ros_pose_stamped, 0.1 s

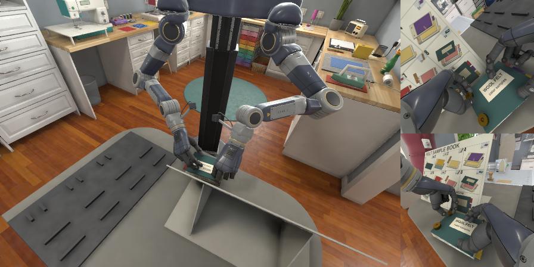R 442 -26 42, 13 70 -70, 99 -5 13, 48, tips 16 15 125, 24 77 125, 6 81 126, -10 40 66, -22 39 59. L 497 56 42, 0 0 -100, -91 41 0, 10, tips 17 -35 123, 23 -58 124, 5 -61 124, -10 -40 61, -21 -40 55. Base. Camera 883 -4 597, -73 -5 -69, -14 99 7
right_pose: {position: {x: 0.4416, y: -0.0259, z: 0.0419}, orientation: {x: -0.652, y: -0.653, z: -0.318, w: 0.220}}
right_gripper: {position: 0.0484}
right_thumb: {thumb_x: 0.0164, thumb_y: 0.0152, thumb_z: 0.1246}
right_index: {index_x: 0.0238, index_y: 0.0766, index_z: 0.1252}
right_middle: {middle_x: 0.0063, middle_y: 0.0807, middle_z: 0.1259}
right_ring: {ring_x: -0.0100, ring_y: 0.0404, ring_z: 0.0659}
right_little: {little_x: -0.0217, little_y: 0.0390, little_z: 0.0595}
left_pose: {position: {x: 0.4974, y: 0.0559, z: 0.0418}, orientation: {x: 0.543, y: -0.840, z: -0.002, w: 0.001}}
left_gripper: {position: 0.0098}
left_thumb: {thumb_x: 0.0175, thumb_y: -0.0347, thumb_z: 0.1230}
left_index: {index_x: 0.0232, index_y: -0.0585, index_z: 0.1240}
left_middle: {middle_x: 0.0053, middle_y: -0.0606, middle_z: 0.1243}
left_ring: {ring_x: -0.0098, ring_y: -0.0402, ring_z: 0.0609}
left_little: {little_x: -0.0212, little_y: -0.0403, little_z: 0.0550}
base: {forward: 0.0000, left: 0.0000, turn_left: 0.000}

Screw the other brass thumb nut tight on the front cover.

right_pose: {position: {x: 0.4410, y: -0.0262, z: 0.0280}, orientation: {x: -0.656, y: -0.654, z: -0.307, w: 0.218}}
right_gripper: {position: 0.0573}
right_thumb: {thumb_x: 0.0071, thumb_y: 0.0065, thumb_z: 0.1238}
right_index: {index_x: 0.0238, index_y: 0.0768, index_z: 0.1253}
right_middle: {middle_x: 0.0044, middle_y: 0.0791, middle_z: 0.1264}
right_ring: {ring_x: -0.0101, ring_y: 0.0406, ring_z: 0.0658}
right_little: {little_x: -0.0209, little_y: 0.0392, little_z: 0.0594}
left_pose: {position: {x: 0.4993, y: 0.0564, z: 0.0393}, orientation: {x: 0.395, y: -0.919, z: 0.000, w: 0.000}}
left_gripper: {position: 0.0000}
left_thumb: {thumb_x: 0.0159, thumb_y: -0.0484, thumb_z: 0.1186}
left_index: {index_x: 0.0224, index_y: -0.0534, index_z: 0.1226}
left_middle: {middle_x: 0.0054, middle_y: -0.0533, middle_z: 0.1213}
left_ring: {ring_x: -0.0099, ring_y: -0.0407, ring_z: 0.0581}
left_little: {little_x: -0.0213, little_y: -0.0402, little_z: 0.0529}
base: {forward: 0.0000, left: -0.0002, turn_left: 0.000}
